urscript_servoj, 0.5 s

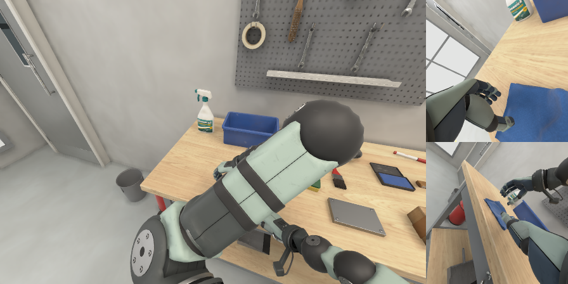R joints 96 -5 70 93 20 5 -76, 360 241 12, -3 23 -97, 10 97 22, 25, tips 46 87 63, 23 121 81, 4 128 86, -15 123 80. L joints 135 -10 -36 122 7 -30 98, 333 453 65, 1 1 -100, 57 -82 0, 46, tips 13 -10 105, 18 -68 106, 4 -69 105, -11 -69 103. Torso joints 736. Camera 93 80 583, 35 72 -60, 90 -43 0
servoj([1.6703, -0.0887, 1.2159, 1.6185, 0.3460, 0.0857, -1.3270]) # right
rq_move(176) # right
set_thumb([0.046, 0.087, 0.063]) # right
set_index([0.023, 0.121, 0.081]) # right
set_middle([0.004, 0.128, 0.086]) # right
set_ring([-0.015, 0.123, 0.080]) # right
servoj([2.3620, -0.1681, -0.6286, 2.1212, 0.1199, -0.5175, 1.7119]) # left
rq_move(111) # left
set_thumb([0.013, -0.010, 0.105]) # left
set_index([0.018, -0.068, 0.106]) # left
set_middle([0.004, -0.069, 0.105]) # left
set_ring([-0.011, -0.069, 0.103]) # left
set_torso([0.736])

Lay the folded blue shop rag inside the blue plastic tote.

servoj([1.6706, -0.0880, 1.2158, 1.6197, 0.3458, 0.0862, -1.3270]) # right
rq_move(177) # right
set_thumb([0.047, 0.087, 0.062]) # right
set_index([0.023, 0.121, 0.082]) # right
set_middle([0.003, 0.128, 0.087]) # right
set_ring([-0.015, 0.123, 0.081]) # right
servoj([2.3209, -0.0222, -0.5877, 1.9366, 0.1604, -0.8338, 2.0275]) # left
rq_move(109) # left
